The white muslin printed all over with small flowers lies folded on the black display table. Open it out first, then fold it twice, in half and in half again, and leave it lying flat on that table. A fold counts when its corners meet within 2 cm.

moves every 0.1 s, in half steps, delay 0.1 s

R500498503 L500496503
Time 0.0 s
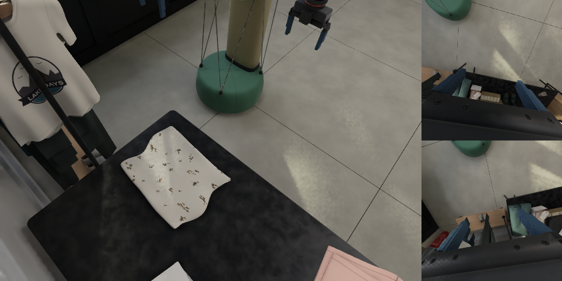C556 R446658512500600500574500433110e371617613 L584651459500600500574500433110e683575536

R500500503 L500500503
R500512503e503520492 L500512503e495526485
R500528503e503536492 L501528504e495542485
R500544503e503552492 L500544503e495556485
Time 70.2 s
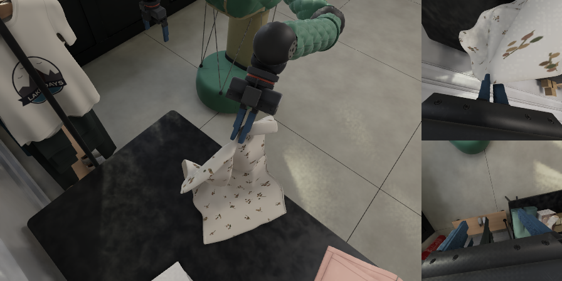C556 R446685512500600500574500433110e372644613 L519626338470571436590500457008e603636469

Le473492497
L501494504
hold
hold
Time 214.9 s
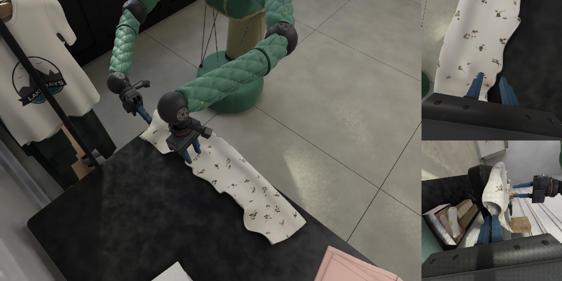C556 R449710412565521427515402484003e410699579 L491695366521597487445501417039e568652466

L496496511499462514500
L495494512499462514500
L496494514496462514500
L498496513496464514500
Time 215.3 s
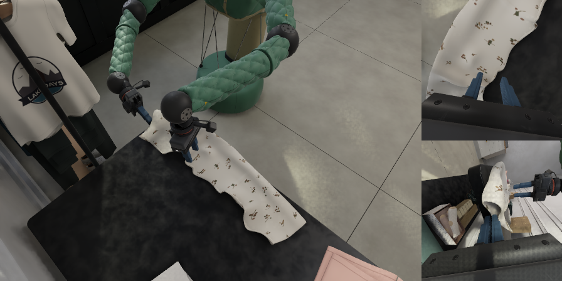C556 R449710412565521427515402484003e410699579 L490695368514599491468496405039e571653466

L496496514497464515504
L493494514499464514500e491510502
L495494515499462514505e496508501
L495494515499462514500
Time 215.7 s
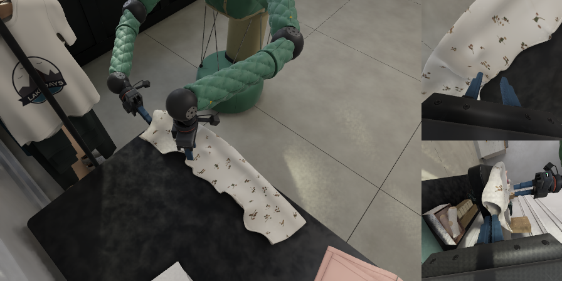C556 R449710412565521427515402484003e410699579 L489694370506599491495492400044e576655465

L495496515497464515500
L495496515497464515500
L496494514499462514500
L495494515499462514503
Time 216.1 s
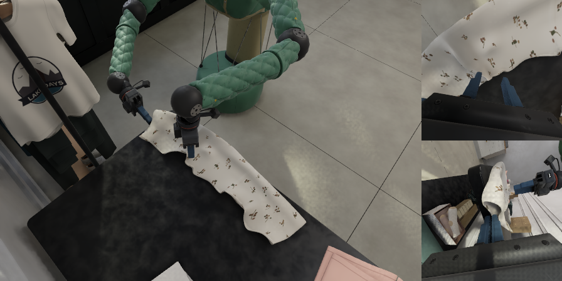C556 R449710412565521427515402484003e410699579 L489694373498600490522491403044e581657465

L495496515498464513500
L496496517498464513500
L493494517497464515500
L493494517497462515500e510514502
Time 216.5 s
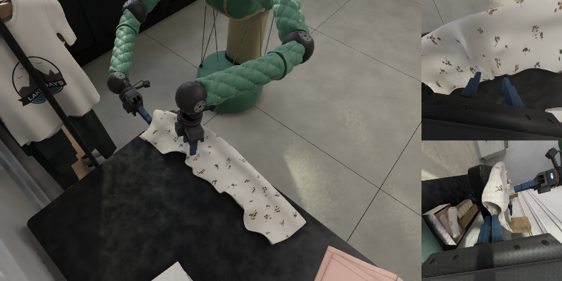C556 R449710412565521427515402484003e410699579 L487694375492599488548493412047e587660466

L496496517499464514503e510510502
L493494517499464514500
L495496515499466514500
L496496511498478510500
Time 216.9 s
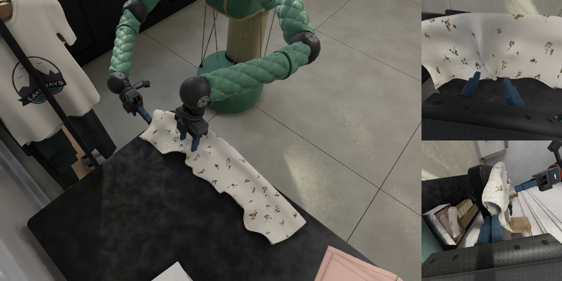C556 R449710412565521427515402484003e410700579 L486694378485598483569498428050e592661466

L500494506498492504500
hold
hold
L499504508502488499497
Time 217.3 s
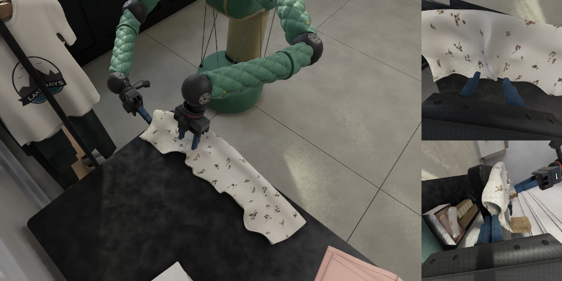C556 R449710412565521427515402484003e410700579 L486694379484597482574500433050e594661466

L501512513505474496496
L500516516505468496500
L501516513506468498500
L502516511506468498500
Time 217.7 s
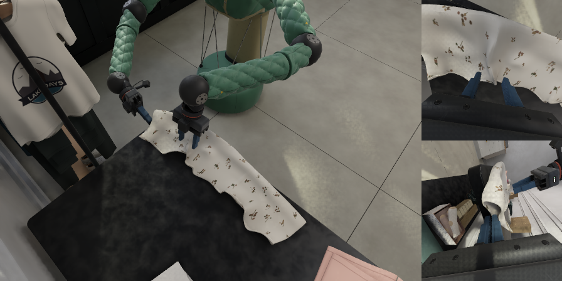C556 R449710412565521428515402484003e410700579 L486697381489598482584500446046e593663466

L502518509505470496500
L502526506503480497500
L501534504502490499497e477518498
L501532502e484512500
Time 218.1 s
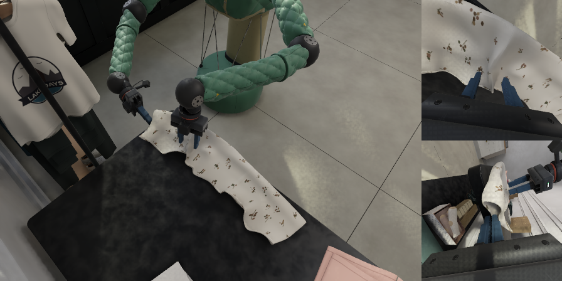C556 R449710412565521427515402484003e410699579 L486702382494598483593500462046e591665466

L500524503500500500491e480512499
L497512505
L491502508500500500490
L488496508
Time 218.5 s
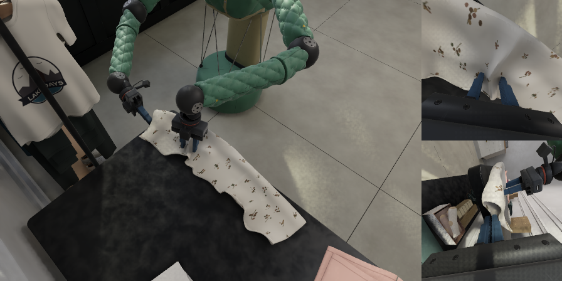C556 R449710412565521427515402484003e410699579 L486707382494598484593500463025e591666466

L488496508500500500490
L490496506
L490496506500500500493
L488498508500500500493
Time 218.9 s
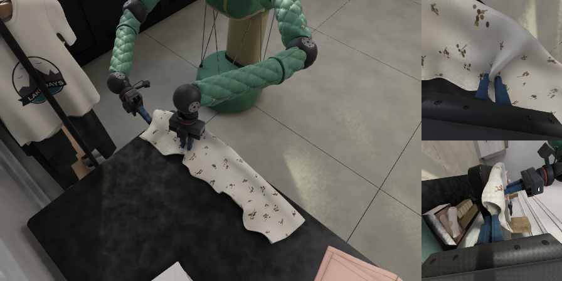C556 R449710412565521427515402484003e410699579 L484707383494598484593500463007e589666466

L490496506
L494496505
hold
hold
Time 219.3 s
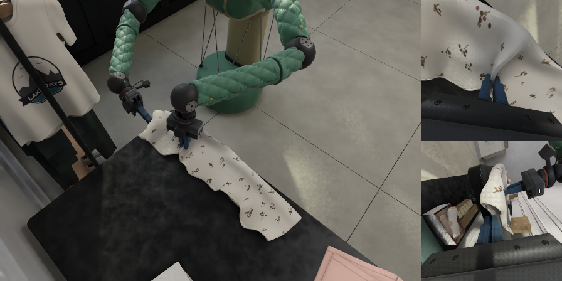C556 R449710412565521427515402484003e410699579 L482707383494598484593500463007e588666466

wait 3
L500488506
L502478509
L506476516
L512484524
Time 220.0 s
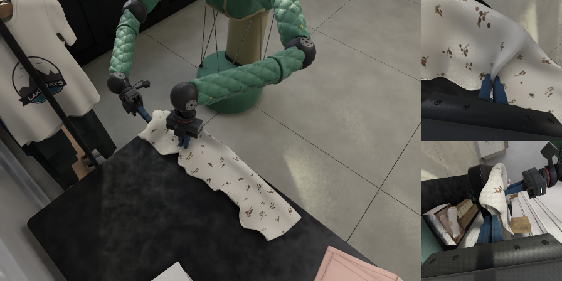C556 R449710412566521428515402484003e410699579 L482705384494598484593500463007e590665466

L514490528
L514494528
L512496526
L510496523
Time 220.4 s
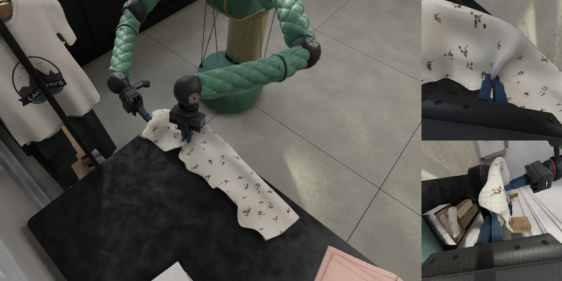C556 R449710412565521427515402484003e410699579 L485704389494598483593500463007e595666467

L506494516
hold
L501496504
R500498503
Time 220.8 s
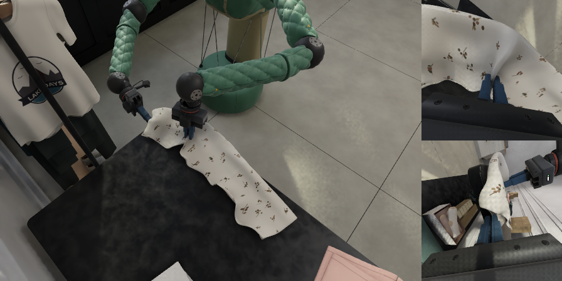C556 R449710412565521428515402484003e410699579 L486704391494598484593500463007e597666467

L500498503
L498504501
L498512501
L499516498
R501498502501502502500 L497516497500502500500
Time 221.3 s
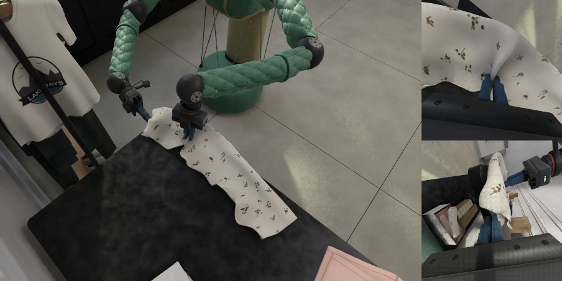C556 R449710412565521428515402484003e410699579 L486706391494598484593500463007e596667467

R499498498501504502500 L494508487500504500500e472506498
R495498497501508502500 L489502478500508500500e458500494
R493500495500510500500 L484500466500512500500
R492500494500510500500 L480500459499514498500
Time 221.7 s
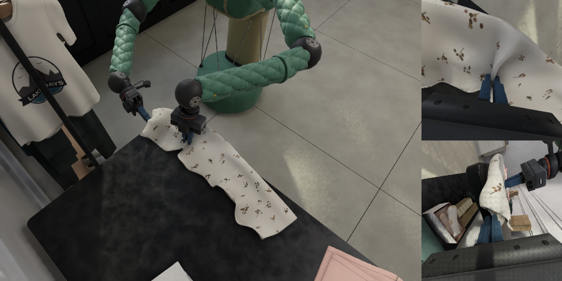C556 R448710411562522425514402484003e409699580 L484707387493599485591500458007e592666466

R492498494500510500500 L479500455497516500500
R492498494501512502500 L480500456498516501500
R493498492501512502500 L485500465500512500500
R495498494501510502500 L488500474499510498511
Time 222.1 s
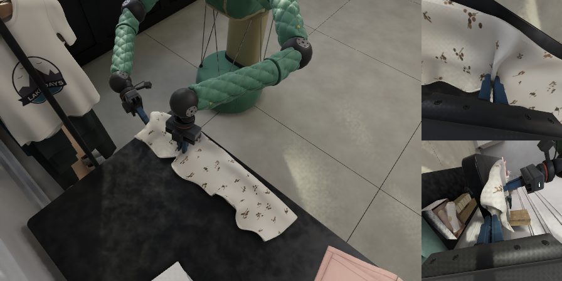C556 R446710409557522420513402482003e408698580 L480707378491599485586500449007e583666466

R497498497 L493500485
hold
hold
L501500502498500501511
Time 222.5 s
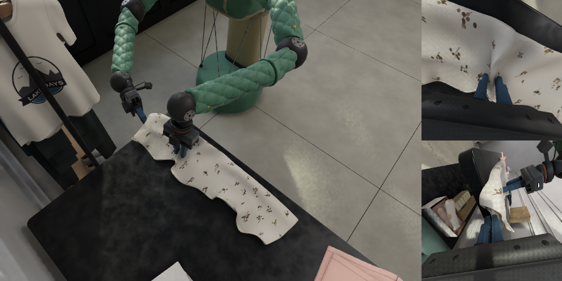C556 R446710409555522419513402482003e407698580 L479707376491599485585500447018e581666466

L500498500
L501494502500500500504
L500484503
L500474503
